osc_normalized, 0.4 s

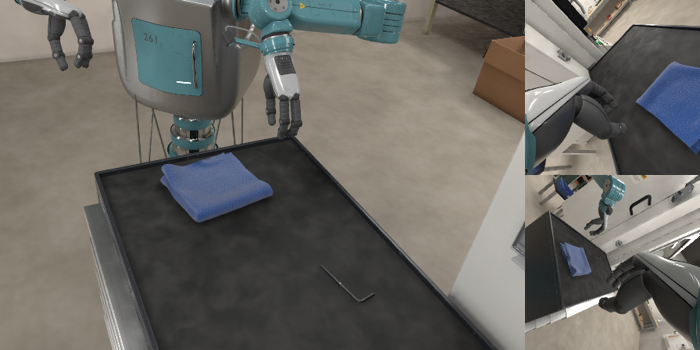R 538 17 1097, 35 31 -88, 4 94 34, 32, tips 15 23 124, 21 70 126, 4 70 125. L 442 402 1009, 0 0 -100, -71 -70 0, 34, tips 15 -22 124, 21 -72 126, 4 -71 125. Camera 1237 609 1488, -77 -22 -59, -33 94 8

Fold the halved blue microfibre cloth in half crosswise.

done
